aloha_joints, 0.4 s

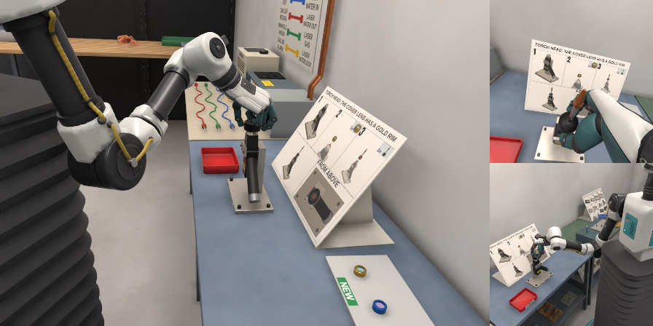R joints 9 10 110 -21 -88 77, 475 -355 209, 36 11 -93, 28 -96 0, 43, tips 15 18 124, 24 76 126, 6 76 125, -10 41 66, -22 39 59. Torso joints 424. Base. Camera -329 -638 507, 84 31 -43, 37 -93 6
[0.162, 0.167, 1.914, -0.360, -1.544, 1.343, 0.45, 0.015, 0.018, 0.124, 0.024, 0.076, 0.126, 0.006, 0.076, 0.125, -0.010, 0.041, 0.066, -0.022, 0.039, 0.059, 0.424, 0.000, 0.000, 0.000]

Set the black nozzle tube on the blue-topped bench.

[0.164, 0.163, 1.911, -0.365, -1.545, 1.338, 0.34, 0.015, 0.024, 0.124, 0.024, 0.070, 0.126, 0.006, 0.070, 0.125, -0.010, 0.040, 0.066, -0.021, 0.039, 0.058, 0.424, 0.000, 0.000, 0.000]
